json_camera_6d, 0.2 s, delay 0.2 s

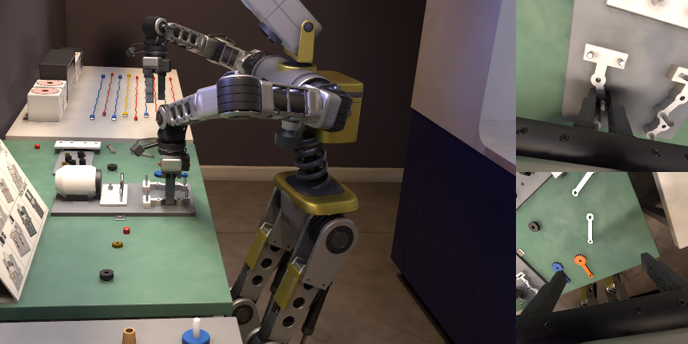R -308 -225 2013, -2 98 18, 14 -18 97, 110. L -219 65 1650, -7 94 34, -17 -34 92, 17. Base. Camera 1547, 7 -94 -33
{"right": {"position": [-0.308, -0.225, 2.013], "rotation": [-0.990, -0.043, 0.131, 0.136, -0.181, 0.974], "gripper": 0.110}, "left": {"position": [-0.219, 0.065, 1.650], "rotation": [-0.983, -0.009, -0.181, -0.167, -0.344, 0.924], "gripper": 0.017}, "base": [0.000, 0.000, 0.000]}

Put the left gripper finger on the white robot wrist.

{"right": {"position": [-0.324, -0.201, 1.992], "rotation": [-0.993, -0.066, 0.093, 0.107, -0.267, 0.958], "gripper": 0.110}, "left": {"position": [-0.219, 0.066, 1.649], "rotation": [-0.983, -0.010, -0.183, -0.169, -0.341, 0.925], "gripper": 0.008}, "base": [0.000, 0.000, 0.000]}
